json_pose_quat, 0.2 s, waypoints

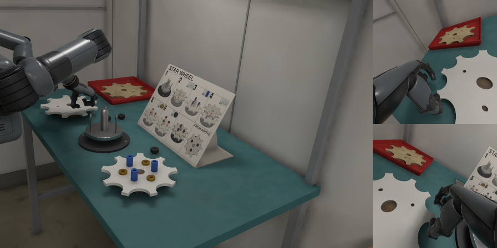R 499 192 925, 3 17 -99, 98 -21 0, 21, tips 17 20 108, 26 72 109, 6 44 75, -13 40 66. L 450 415 928, 11 -15 -98, -80 -60 0, 21, tips 17 -20 108, 26 -72 109, 6 -44 75, -13 -40 67. Base. Camera -216 -1130 1539, 65 64 -41, 72 -68 9
{"right": {"position": [0.499, 0.192, 0.925], "rotation": [0.054, -0.774, -0.628, -0.065], "gripper": 0.021, "thumb": [0.017, 0.020, 0.108], "index": [0.026, 0.072, 0.109], "middle": [0.006, 0.044, 0.075], "ring": [-0.013, 0.040, 0.066]}, "left": {"position": [0.450, 0.415, 0.928], "rotation": [0.041, 0.892, -0.443, 0.082], "gripper": 0.021, "thumb": [0.017, -0.020, 0.108], "index": [0.026, -0.072, 0.109], "middle": [0.006, -0.044, 0.075], "ring": [-0.013, -0.040, 0.067]}, "base": [0.000, 0.000, 0.000]}

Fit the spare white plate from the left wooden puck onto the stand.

{"right": {"position": [0.499, 0.191, 0.922], "ring": [-0.013, 0.041, 0.066]}, "left": {"position": [0.449, 0.414, 0.925], "index": [0.026, -0.073, 0.109], "middle": [0.006, -0.044, 0.074], "ring": [-0.013, -0.040, 0.066]}}
